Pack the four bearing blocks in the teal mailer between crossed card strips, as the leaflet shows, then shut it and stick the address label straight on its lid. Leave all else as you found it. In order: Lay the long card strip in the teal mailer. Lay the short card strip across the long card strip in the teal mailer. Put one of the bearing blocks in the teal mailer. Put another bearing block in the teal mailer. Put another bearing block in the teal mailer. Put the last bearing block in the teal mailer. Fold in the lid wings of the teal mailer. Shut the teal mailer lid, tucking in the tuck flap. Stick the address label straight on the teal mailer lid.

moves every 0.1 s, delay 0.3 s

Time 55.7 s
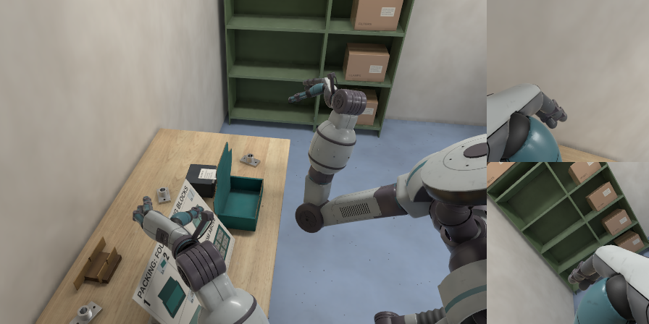C538 R551666566419538545550502587119t521486652i530630654m506630655e563757494 L449676424504537593599511491119t521513652i530370654m506370654e532743315

hold
R500498500e497497497 L500498500
R500494500e492490489 L500493500e501496503
R501489500e488483484 L501487500e501491505
R501484500e488478482 L501483500e502486504
R501480499e489473483 L501479500e502481504
R501475500e488469485 L500474500500500501500e501478505
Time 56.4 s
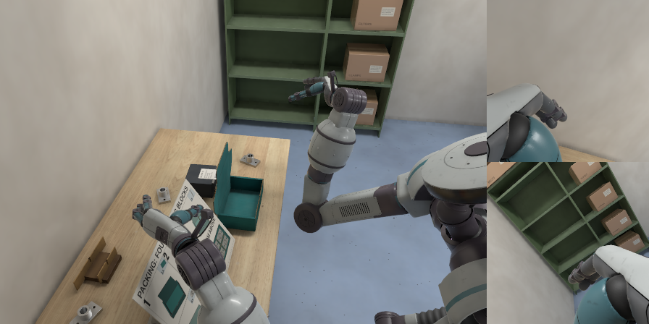C538 R551663566419538545549502587119t521486652i530630654m506630655e560752491 L450673424504537593599511491119t521513652i530370654m506370654e532741316

R500474500e489469486 L500474500e500478504
R499476500e492471488 L500476500e501478503
R500479500e495474488 L500479500e502479502
R500478500500500501500e495473489 L500478500e501478503
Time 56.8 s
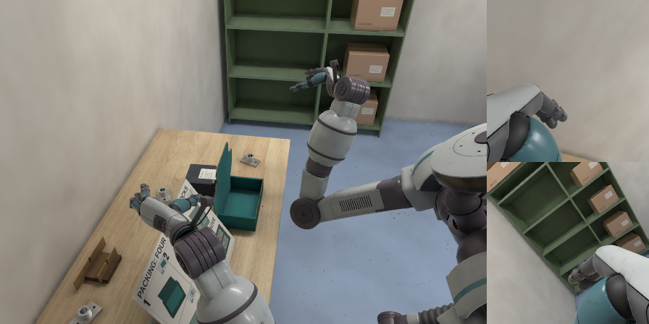C538 R551653566419538545549502587119t521486652i530630654m506630655e555739484 L450663424504537593599512491119t521513652i530370654m506370654e533731318

R500479500e496475489 L500478500e501479502
R500479500e496475489 L500478500e501479502
R500480500e497476490 L500480500e502480502
R500479500e497475490 L500479500e502479502
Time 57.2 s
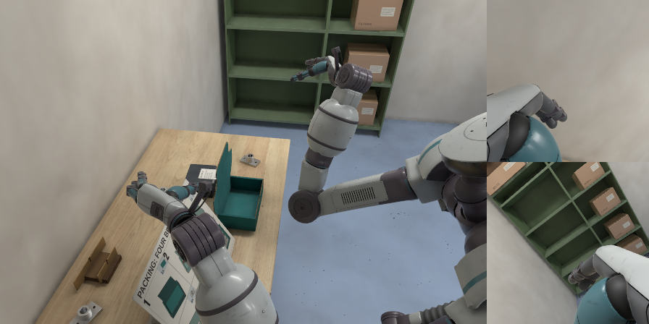C538 R551644566419537545549502587119t521486652i530630654m506630655e553730480 L450654424504537593599512491119t521513652i530370654m506370654e533724319

R500478500e497474489 L501479500e502478502
R501478499e497473488 L501477500e502477502
R501479499e498474488 L500478500e503477501
R500479500e499475487 L500479500e503478501
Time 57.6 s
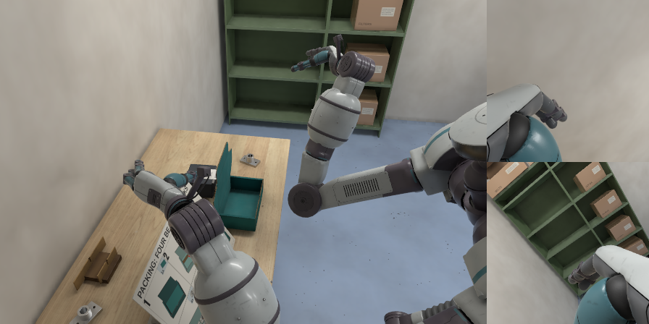C538 R551635566419537545549502587119t521486652i530630654m506630655e552718476 L450644424504537593599512491119t521513652i530370654m506370654e534715320

R500478500e499473487 L500479500e504478502
R500479500e500473486 L500478500e504477502
R500479500e500472484 L500479500e505476501
R500479500e501472483 L500480500e506477501
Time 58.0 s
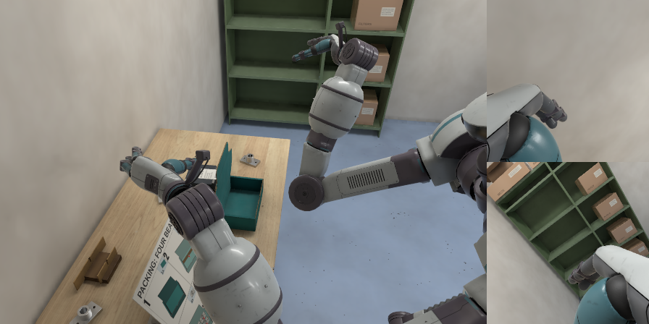C538 R552624566419537545549502587119t521486652i530630654m506630655e551703470 L450633424504537593599512491119t521513652i530370654m506370654e535702321

R499481500e502472480 L500481500e507477502
R499486500e505475478 L499486500e509480502
R499491500e506481478 L499493500e510484502
R498497500500501499500e503488482 L499500500500500499500e507493502
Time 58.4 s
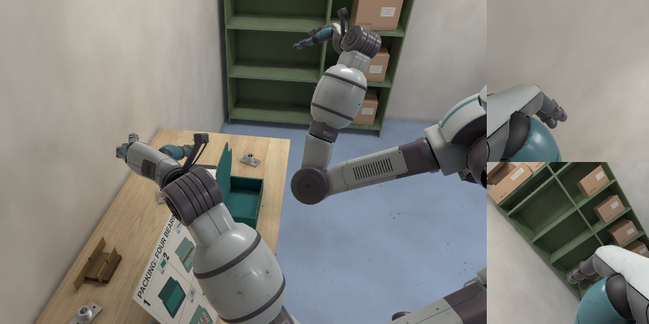C538 R552616566419537545549502587119t521486652i530630654m506630655e551694465 L450625424504537593599512491119t521513652i530370654m506370654e537694321

R498502500e499495489 L498504500e503500502
L498504500
hold
hold
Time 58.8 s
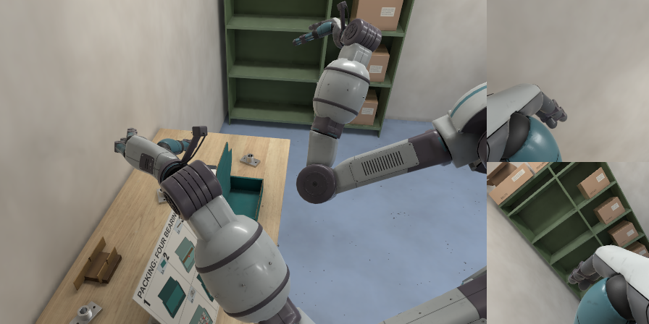C538 R551614566419538545550502587119t521486652i530630654m506630655e553685455 L450624423505537593599510491119t521513652i530370654m506370654e541689323

hold
L501498500
R499498500501499500500
R498496502
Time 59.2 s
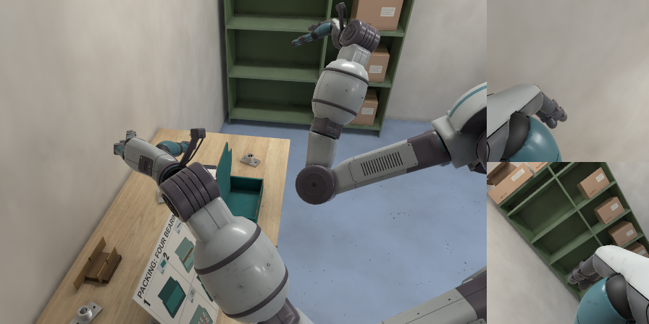C538 R551613566419538545550502587119t521486652i530630654m506630655e552685455 L449624424505537593599511491119t521513652i530370654m506370654e541689323

R498495503502499500500e502502508
R498492504503499500500e504505512
R497491506504499499500e505506514
R496489507505498499500e505506517
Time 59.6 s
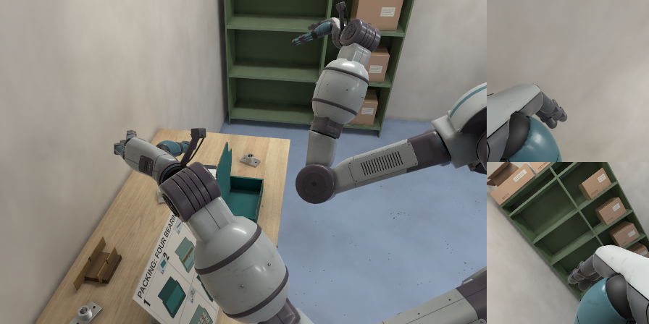C538 R550612566419537545549500587119t521486652i530630654m506630655e553685457 L449624424504537593599511491119t521513652i530370654m506370654e541688323

R494488506506497499500e507508520
R493486507507497499500e508509523
R492484507507497499500e510508525
R491484507508496499500e512509527
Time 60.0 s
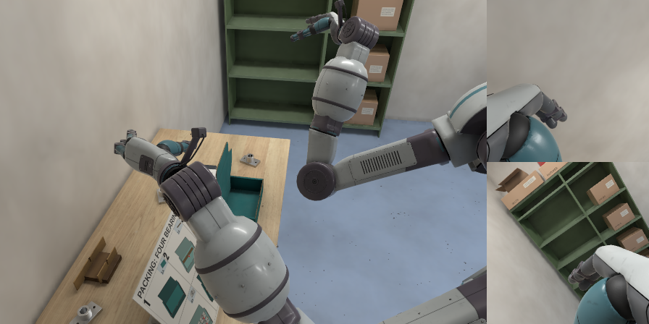C538 R548608569418536546546493588119t521486652i530630654m506630655e555688464 L449624424504537593599511491119t521513652i530370654m506370654e541689323

R491483507509495499500e514509530
R489483507509495498500e516510532
R487483506509495497500e518509534
R486484506509494496500e520509536
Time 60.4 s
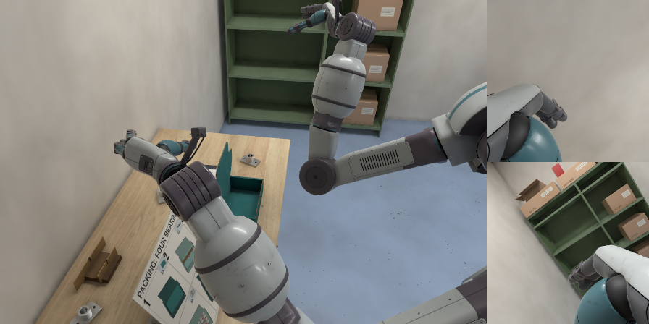C538 R544600572417532545541481589119t521486652i530630654m506630655e560692476 L449624424504537593599511491119t521513652i530370654m506370654e541688323

R484486505510493496500e522508537
R484487504510492495500e524508537
R482489502509492495500e527506538
R482490502509492494500e529504539
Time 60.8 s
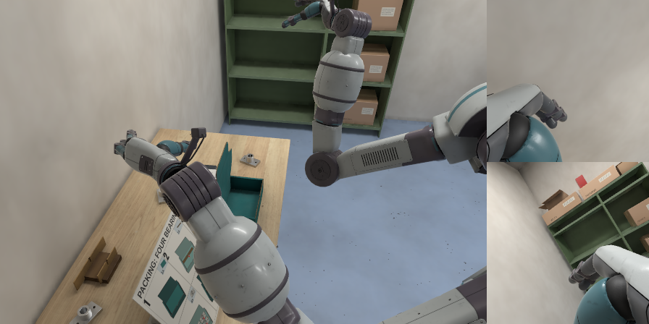C538 R537594574415532543532467589119t521486652i530630654m506630655e568695492 L449623424504537593599511491119t521513652i530370654m506370654e541688323

R481493501509492493500e530503539
R480497501508491493500e532502538
R480500501507491492500e533500537
R478505499508490491500e535498537
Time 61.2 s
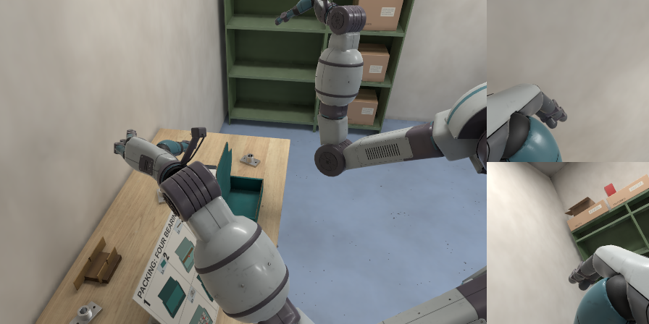C538 R529590575414535538518452586119t521486652i530630654m506630655e580697509 L449624424504537593599511491119t521513652i530370654m506370654e541688323

R475512496509489488500e538499535
R470522491510486485500e542500533
R465533485513482483500e546501531
R463547480514480481500e548503528
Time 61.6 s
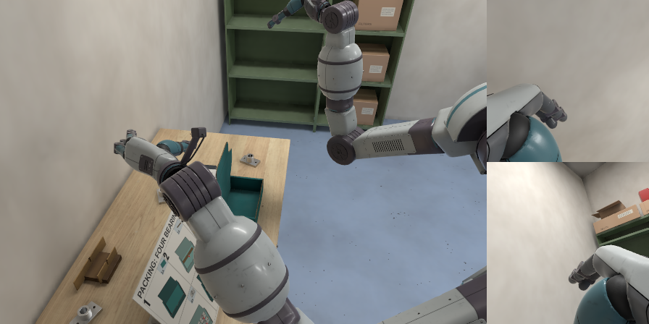C538 R519593574416544531498440580119t521486652i530630654m506630654e595696525 L449624424505537593599511491119t521513652i530370654m506370654e541689323

R465556477513479480500e547502525
R470558476512478482500e546499522
R477561477510478483500e544497519
R484561478508479484500e542494518
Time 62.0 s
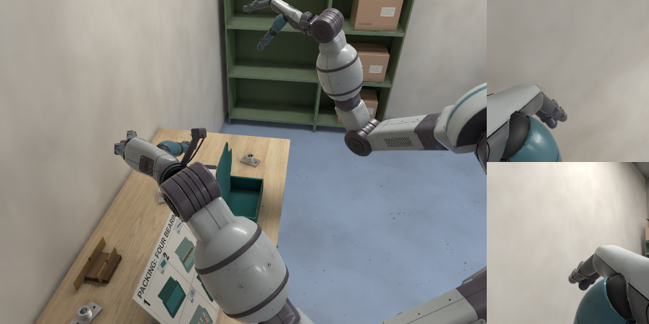C538 R506609567423560521465432564119t521486652i530630654m506630654e609696535 L449624424504537593599511491119t521513652i530370654m506370654e541689323

R489560480506481486500e539492517
R494559481504482487500e536491515
R498556483503483488500e532489514
R501550486501485490500e529488513
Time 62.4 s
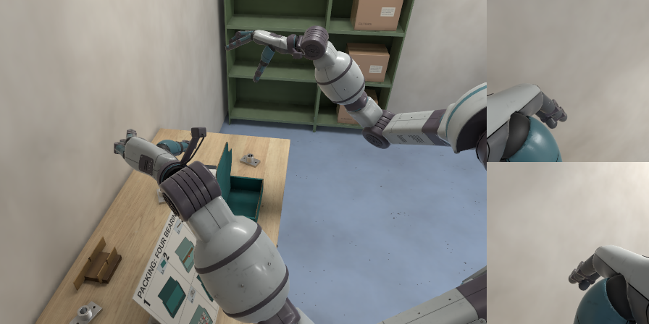C538 R497640555437577509429439535119t521486652i530630654m506630654e632694546 L449623424504537593599511491119t521513652i530370654m506370654e541688323

R504547487500487491500e526488511
R506542489500488492500e523487510
R507537491500490493500e520487509
R507533493499492494500e516489507
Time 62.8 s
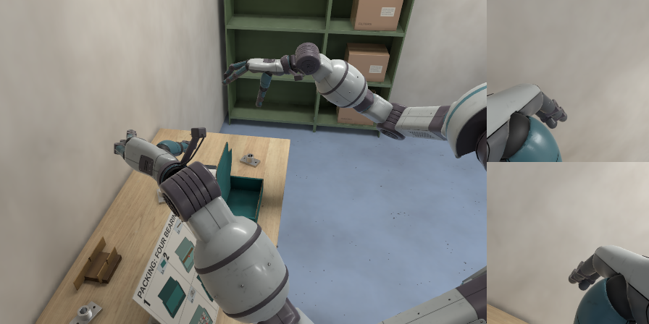C538 R498663548450587500415451516119t521486652i530630654m506630654e645689552 L449624424504537593599511491119t521513652i530370654m506370654e541688323

R506528494498493495500e513490506
R506522496499494496500e510491505
R505518497499496496500e508493504
R504512498499497497500e506494503
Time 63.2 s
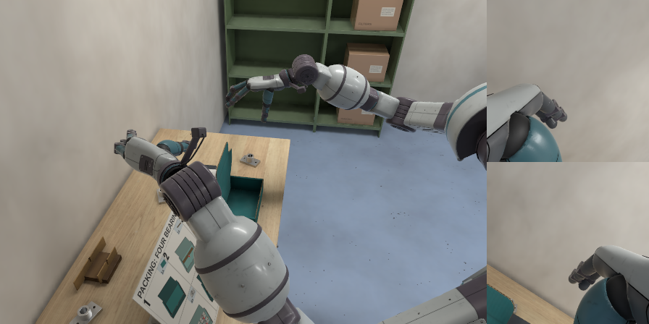C538 R501678545459591494409459505119t521486652i530630654m506630654e652684555 L449623424504537593599511491119t521513652i530370654m506370654e541688323

R503507498e504496502
R501503499
R500501500
hold
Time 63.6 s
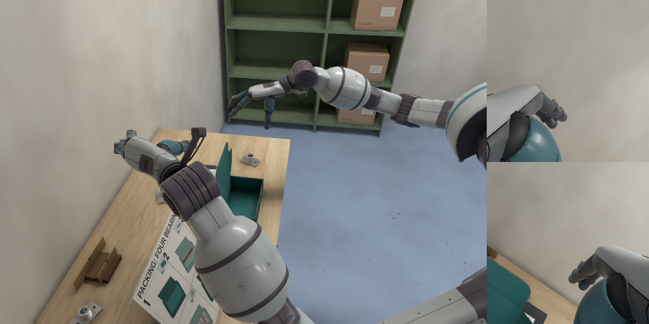C538 R503683543463592491407462501119t521486652i530630654m506630654e655681556 L449623424504537593599511491119t521513652i530370654m506370654e541688323

hold
L501500500499499500500
L503499499493496498500t500497501i500503501m500504500
L504498498488493496500t500493501i500507501m500507500
L505497497486491496500t500490501i500510501m500510500
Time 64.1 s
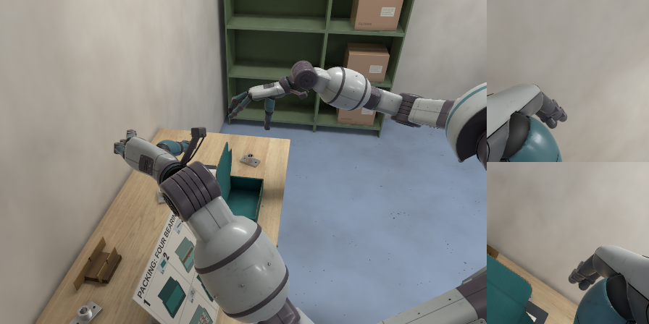C538 R503684543463592491407463501119t521486652i530630654m506630654e655681556 L449623424504537593599511491119t521513652i530370654m506370654e541688322

L506498497485490496500t500489500i500510500m500511500
L505498497484490496500t500490500i500510500m500511500
L504498498484491496500t500490500i500510500m500511500
L504498498484491496500t500489500i500511500m500511500
